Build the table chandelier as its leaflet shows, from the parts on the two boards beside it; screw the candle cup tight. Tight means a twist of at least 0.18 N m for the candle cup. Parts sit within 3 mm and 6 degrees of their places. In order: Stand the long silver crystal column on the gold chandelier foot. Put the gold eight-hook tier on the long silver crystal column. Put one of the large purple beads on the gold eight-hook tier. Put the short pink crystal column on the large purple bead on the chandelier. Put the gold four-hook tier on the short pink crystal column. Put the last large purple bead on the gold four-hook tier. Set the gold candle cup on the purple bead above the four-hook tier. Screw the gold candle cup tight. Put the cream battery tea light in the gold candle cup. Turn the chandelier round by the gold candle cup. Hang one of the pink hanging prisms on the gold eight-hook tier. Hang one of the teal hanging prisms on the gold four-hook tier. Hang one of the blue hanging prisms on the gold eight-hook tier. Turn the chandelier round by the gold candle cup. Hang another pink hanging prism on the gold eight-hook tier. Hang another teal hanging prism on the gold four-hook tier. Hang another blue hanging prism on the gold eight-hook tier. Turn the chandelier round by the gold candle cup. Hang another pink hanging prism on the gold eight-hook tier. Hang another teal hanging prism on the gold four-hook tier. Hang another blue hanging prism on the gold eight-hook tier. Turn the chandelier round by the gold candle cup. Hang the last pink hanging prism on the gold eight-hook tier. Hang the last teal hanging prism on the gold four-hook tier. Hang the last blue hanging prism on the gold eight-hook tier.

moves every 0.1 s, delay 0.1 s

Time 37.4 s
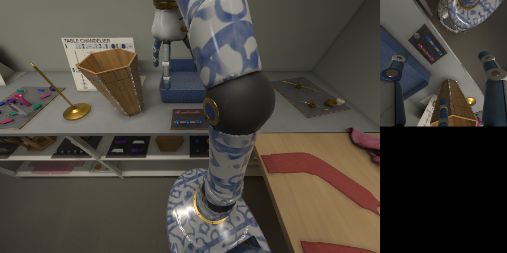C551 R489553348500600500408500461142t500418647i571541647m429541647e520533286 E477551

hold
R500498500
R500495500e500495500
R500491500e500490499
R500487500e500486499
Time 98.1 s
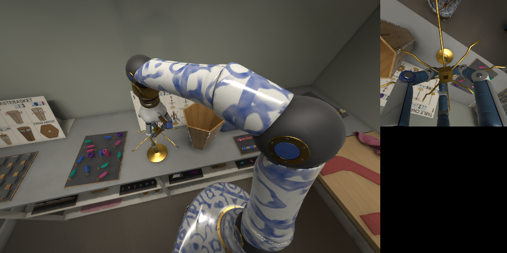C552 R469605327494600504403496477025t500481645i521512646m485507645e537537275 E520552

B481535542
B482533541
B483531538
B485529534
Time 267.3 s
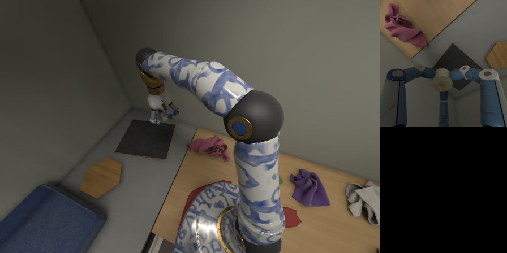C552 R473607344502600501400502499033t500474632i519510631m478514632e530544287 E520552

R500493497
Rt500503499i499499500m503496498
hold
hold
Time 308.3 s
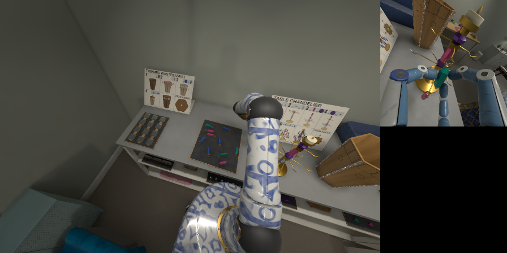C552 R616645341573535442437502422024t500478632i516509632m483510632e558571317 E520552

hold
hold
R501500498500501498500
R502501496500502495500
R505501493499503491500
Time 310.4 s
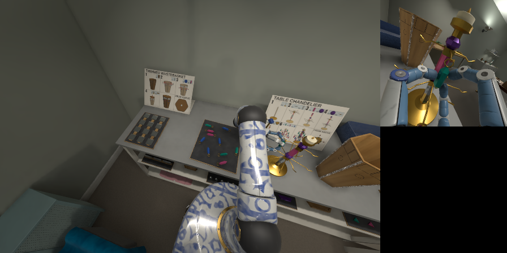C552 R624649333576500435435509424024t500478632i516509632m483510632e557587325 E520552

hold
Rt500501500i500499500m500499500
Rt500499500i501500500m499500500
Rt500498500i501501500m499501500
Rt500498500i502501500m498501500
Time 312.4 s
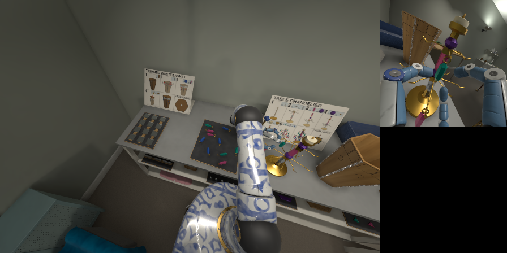C552 R617648338576501435435510425044t500470633i526515632m474515633e555588326 E520552

R449514512524504511500t500499500i497499499m503498499
R445519507529505513500t500502500i499499500m501499500
R444521505530506514500t500501500i498499500m502499500
R444522504530507515500i500500501m500500501
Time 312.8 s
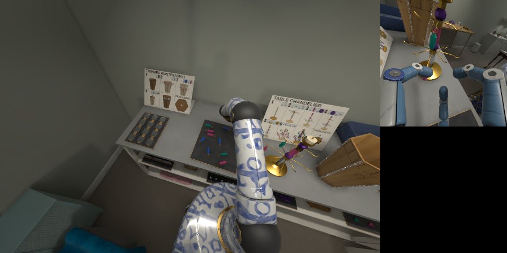C552 R595655343569535437428524435041t500470633i524514632m476514632e549581323 E520552

R445522503530508516500t500501500e493467480
R445523504530510517500t500503499i498499499m502499499
R445522504529511517500t500503500i499499500m501499500
R446522504527513518500t500502499i498499499m502499499
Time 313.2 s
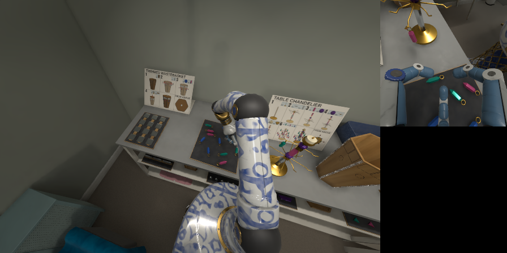C552 R570666346550573454416531456038t500472632i523513632m477513632e545567315 E520552

R445523503526514520500t500501500i498499500m502499500
R446523503525514521500i499500500m501500500
R448522503524514520500t500501500i498499500m502499500
R456519503521512517500t500501501i501500501m499500501
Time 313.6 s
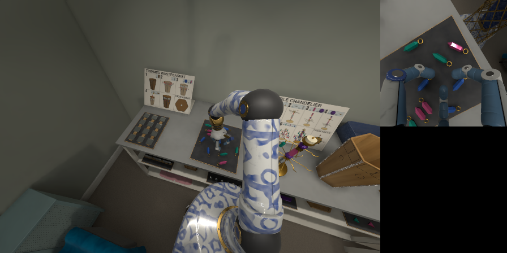C552 R546676348520596479403517483035t500474632i521513632m479512632e546558308 E520552

R465515502517510514500
R478510501511507510500
R489505500506503506500
R496502500503501503500
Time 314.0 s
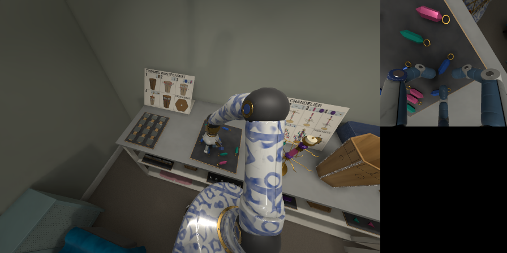C552 R532682349502600498400502497035t500474633i522512633m478512633e546554304 E520552

hold
hold
hold
hold
R500505500
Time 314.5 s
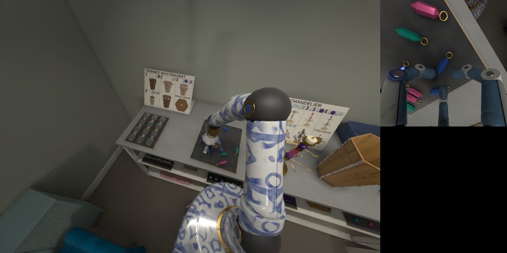C552 R531683349500600500400500498035t500474633i522512633m478512633e547554304 E520552

R500512500
R500521500500501500500
R501526500
R501523500
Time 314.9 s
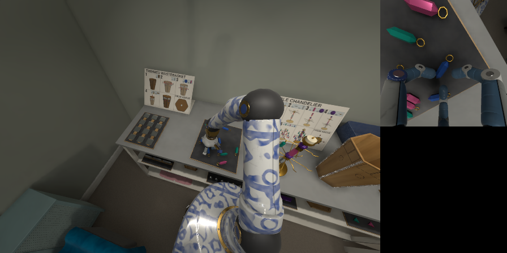C552 R531689349500600500400500499035t500474633i522512633m478512633e546557307 E520552

R500517500
R500510500
R500505500
R500502500
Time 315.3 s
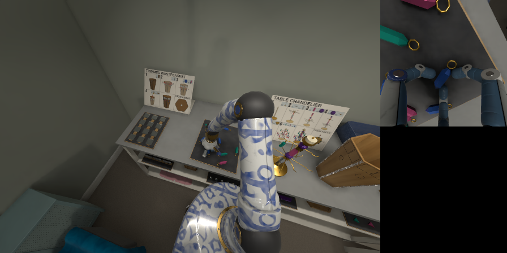C552 R531696349500600500400500499035t500475633i522512633m478512633e545562312 E520552

Rm500501500
Rt500503500i497499500m502499500
Rt500505500i496498500m504498500
hold
Rt500504500i496498500m504498500
Rt500503500i496498500m504498500
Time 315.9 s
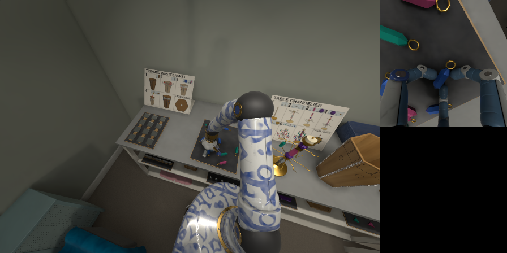C552 R531696349500600500400500499028t500478632i519511632m481511632e545562312 E520552

Rt500498500i499500500m501500500
Rt500500499i498499499m502498499
R500501499t500501499i498498498m503498498
R500496499i499499499m502498499
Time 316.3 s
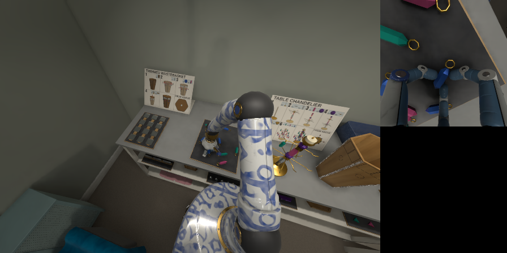C552 R531696349500600500400500499026t500478632i517510632m482510632e545563312 E520552

R501490499m502498499
R507480497499496497500i500500501m501499500
R515473493497490492500
R527475487495481485500m501498500
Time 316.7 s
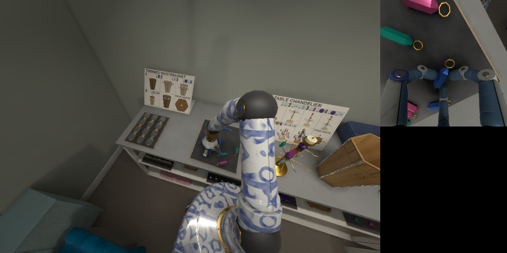C552 R532692348502600500400502497024t500478632i517510631m483510632e545559309 E520552

R538482482494473480500
R544486480492469477500e475491487
R546486479491468475500e473493489
R545486479489469474500
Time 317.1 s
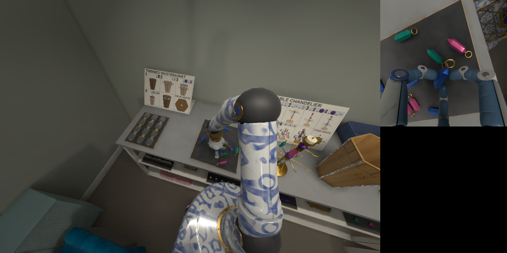C552 R548683341529596497412525460025t500479632i517510632m483510633e539553302 E520552

R547486479487470474500
R547487479483472474500i500498500
R546487478480474474500
R547488479478476473500
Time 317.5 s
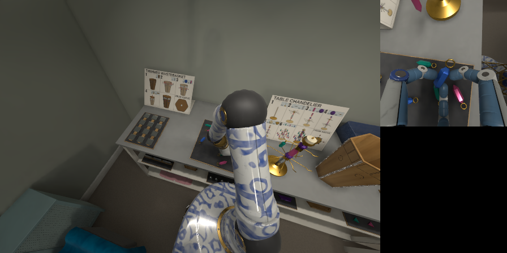C552 R570677333561579501451539422025t500479632i517510632m483510633e531553300 E520552

R548489480478477473500
R551492483478480475500
R551495486480483478500
R546499492484487482500
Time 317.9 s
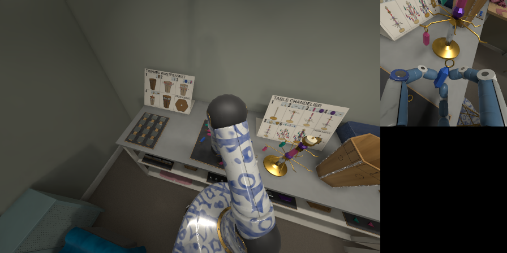C552 R591672325586552504493520402024t500478632i517509633m483510632e525561306 E520552

R536502496489491487500
R523502498494495493500e497521513
R511501499497498497500
R504500500
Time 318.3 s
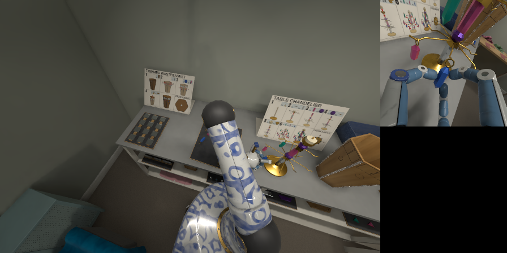C552 R607672322593536509509503400024t500479632i517509633m483510632e523572314 E520552

R502500500500500499500
R501500500
hold
hold
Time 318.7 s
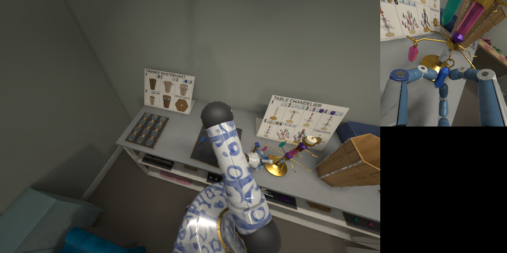C552 R609672323593534509509502400024t500479632i517509633m483510632e523574315 E520552

R502501500501501498500
R504502500502502496500
R508503500503503492500
R511504500504504489500
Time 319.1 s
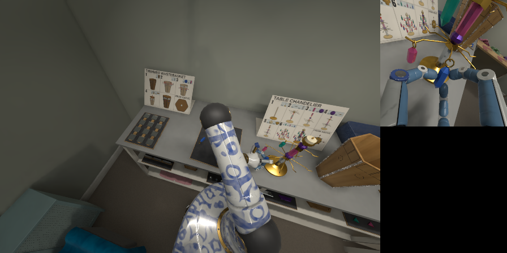C552 R610672323595530508507503400024t500479632i517509633m483510632e522576316 E520552

R512505501503503488500
R512505501502501487500
R511505500501500487500
R510505500501500488500
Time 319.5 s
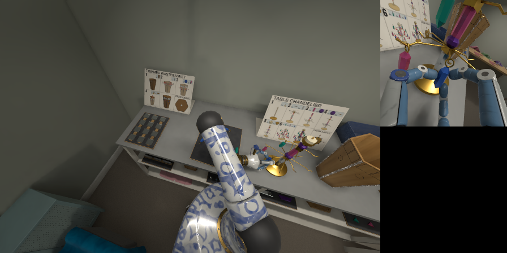C552 R615674323599511505505507400024t500479632i517509633m483510632e520591322 E520552

R509506501501500491500
R507506500500500494500
R504504500
R501502500500499499500
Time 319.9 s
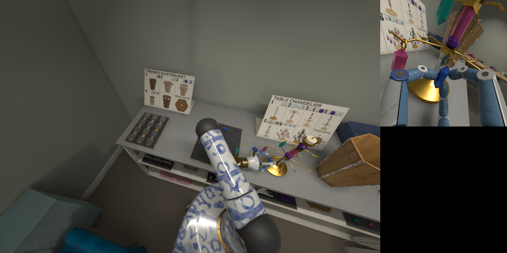C552 R619676323600499505505506400024t500479632i517509633m483510632e520603325 E520552

hold
hold
hold
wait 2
Rt500501500i500500499m500499499
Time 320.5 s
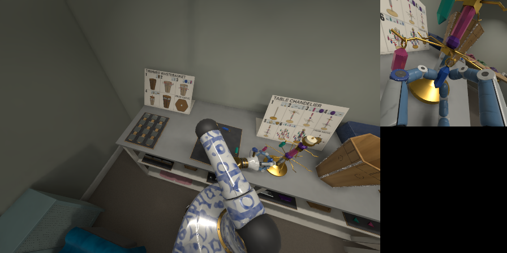C552 R619676323600499506506507400024t500479632i517509633m483510632e520605325 E520552

R500500500501501500500t500499500i499500500m501500500
Ri501500500m499501500
R500500500500500500500t500498499i502501500m498501500
Rt500498500i503501500m497501500
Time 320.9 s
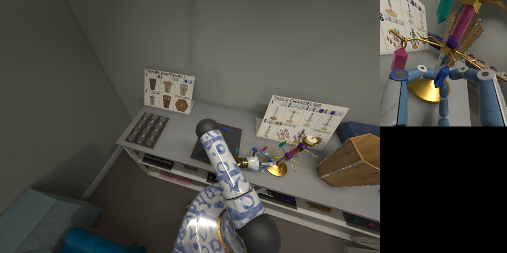C552 R619676323600499505505508400025t500477633i517509633m483510632e520604325 E520552

Rt500497500i503502500m497501500
Rt500493500i508505500m492504500
Rt500494500m493504500
Rt500496500i505503500
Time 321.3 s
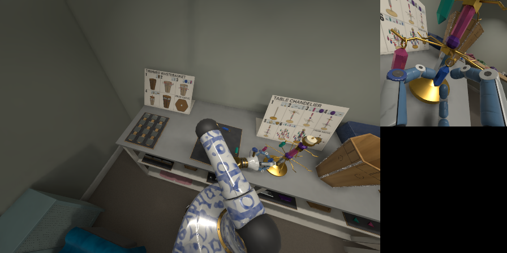C552 R619676323600499505505507400034t500474632i521512633m479512632e520605325 E520552

hold
hold
R496500500
R489500499
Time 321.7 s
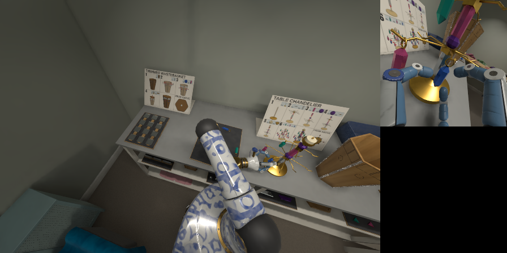C552 R619676323600499505505507400044t500470632i526514633m474515632e520605325 E520552

R476497499
R465494497501500501500t500499500i501501500m499501500
R457489489508501507500
R456485482516503514500t500498501i502502501m498501501
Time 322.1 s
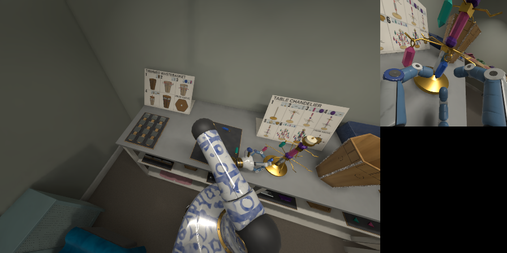C552 R609675322600500506506508400044t500470632i526515633m474515632e515601322 E520552

R467478479524505520500
R484470482528508524500t500498502i503502502m497502502
R503461489529511525500m498501502
R516454496529514526500t500498503i503501503m497502503
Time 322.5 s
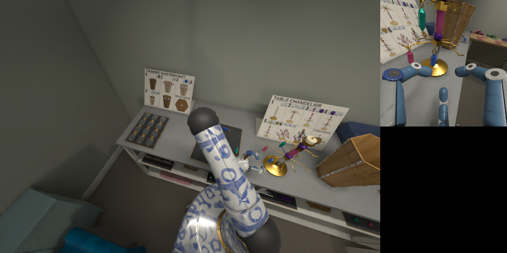C552 R595667315596526504493539408049t500468633i528516634m472516634e514572310 E520552

R522451500528517526500t500498502
R523450501526519525500t500498502m499501502
R522450502524520524500t500498503i502501503m498501503
R523449502523522525500t500498502i501501502m499501502
